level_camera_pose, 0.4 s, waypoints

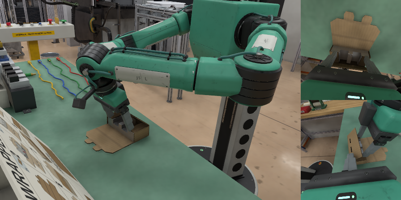R -83 349 703, 56 58 -59, -72 -1 -69, 0. L -77 368 622, 26 93 25, -69 0 72, 89. Camera 416, 2 43 90, 100 -5 0
R479587426556558441428499431000 L481592406526593525431500572089

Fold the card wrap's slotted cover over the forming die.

R481589427556559442428500431000 L481593405526593525431500572089
